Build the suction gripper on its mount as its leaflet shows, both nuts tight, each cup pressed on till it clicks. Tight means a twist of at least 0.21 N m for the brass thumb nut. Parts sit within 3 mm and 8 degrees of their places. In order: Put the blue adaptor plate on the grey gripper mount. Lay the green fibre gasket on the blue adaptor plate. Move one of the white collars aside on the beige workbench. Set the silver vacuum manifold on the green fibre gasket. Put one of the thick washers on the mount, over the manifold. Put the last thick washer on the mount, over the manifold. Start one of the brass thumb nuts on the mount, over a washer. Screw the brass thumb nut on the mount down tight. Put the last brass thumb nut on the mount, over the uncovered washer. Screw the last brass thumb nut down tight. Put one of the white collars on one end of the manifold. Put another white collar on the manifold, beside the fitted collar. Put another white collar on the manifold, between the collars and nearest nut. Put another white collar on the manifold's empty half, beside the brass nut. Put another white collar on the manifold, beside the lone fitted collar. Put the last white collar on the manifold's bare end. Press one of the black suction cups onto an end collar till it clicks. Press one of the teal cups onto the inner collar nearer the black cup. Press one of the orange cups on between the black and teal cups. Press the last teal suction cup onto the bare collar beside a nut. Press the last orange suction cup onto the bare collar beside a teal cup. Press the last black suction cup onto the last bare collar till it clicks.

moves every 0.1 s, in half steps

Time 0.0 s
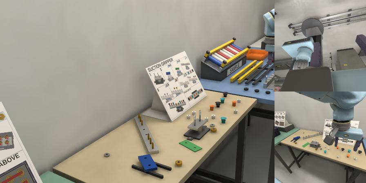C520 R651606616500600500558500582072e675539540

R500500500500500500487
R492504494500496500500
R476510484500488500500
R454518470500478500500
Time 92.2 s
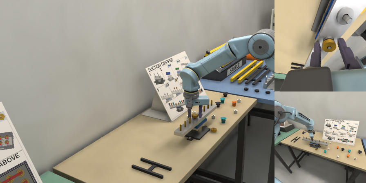C520 R555655584500600500599500512036e615566545

R504500483500380500500
R507500484500384500500e526494528
R511500485500384500500
R515500490500386500500
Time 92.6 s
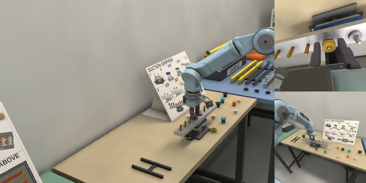C520 R556655582500600500562500579036e621564551

R516500491500388500500
R515500496500386500500
R517502499500388500500
R517502504500392500500
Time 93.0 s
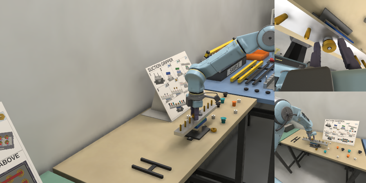C520 R560656580500600500480500598036e626564556

R516500507500394500500
R515500511500390500500
R510500512500392500500
R506502513500396500500
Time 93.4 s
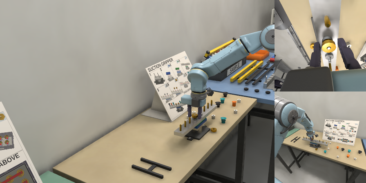C520 R563656583500600500410500544036e631565562

R504500515500398500500
R502500514500400500500e517518536
R497500515500398500500e518524540
R496500514498406501464e520534549
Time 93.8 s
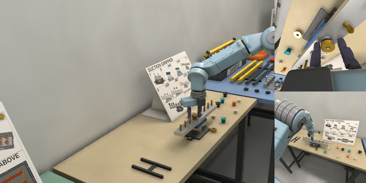C520 R563656586500600500405500468036e635569570

R495500507498442501500e512528537
R493500501500488500500e500512513
R494500492500538500500
R499500490500580500500
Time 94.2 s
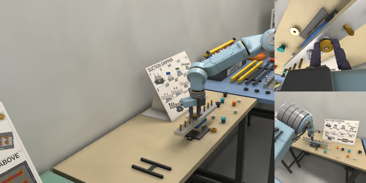C520 R562656586500600500404500472025e636572574

R500500487500598500500
R498500488500602500500
R497500487500604500500
R494500487500604500500
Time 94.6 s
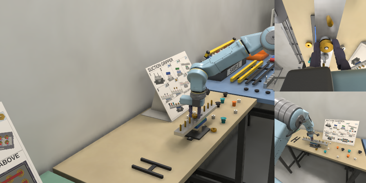C520 R562656584500600500412500547025e634568568

R493500488500604500500e484490477
R489500491500606500500
R488500492500606500500
R488500495500610500500
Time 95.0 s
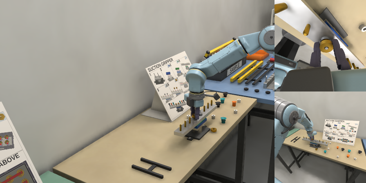C520 R560656582500600500472500596025e630566562

R486500496500608500500
R486500499500610500500
R486500502500614500500
R488500505500614500500
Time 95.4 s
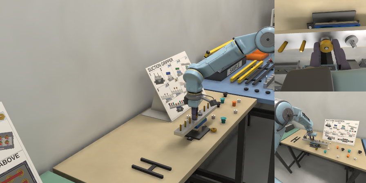C520 R558656582500600500544500590025e624565556

R490500506500614500500
R491500511500616500500e479504481
R493500511500614500500
R496500511500610500500
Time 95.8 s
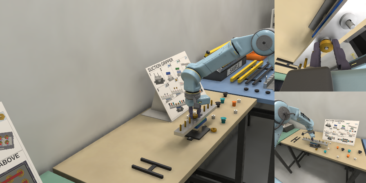C520 R556656584500600500599500515025e620565551

R497500513500612500500
R500500513500612500500
R503498513500614500500
R506498510500610500500
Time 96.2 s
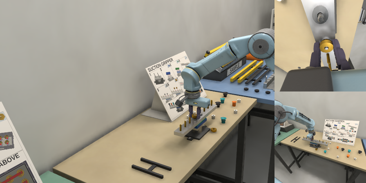C520 R557656587500600500576500435025e616566546

R508500509500610500500
R511500507500614500500e488500479
R509500505500600500500
R505500503500560500500
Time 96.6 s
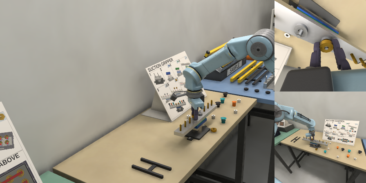C520 R559656588500600500509500400025e613566541

R501500502500520500500
hold
hold
R501500502500518500500
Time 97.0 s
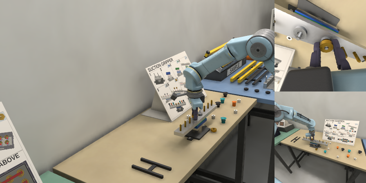C520 R559656588500600500503500400025e612566540

R504500502500536500500
R506500500500542500500
R506500500500544500500
R506500500500544500500
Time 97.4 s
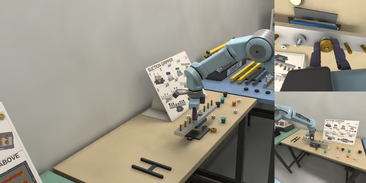C520 R560656588500600500475500403025e611566538

R507500499500544500500
R506500498500544500500
R506500498500544500500
R504500499500544500500
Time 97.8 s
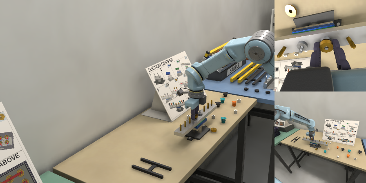C520 R561656588500600500441500419025e609566534

R504500499500544500500
R506500498500544500500
R505500496500540500500
R504498499500528500500
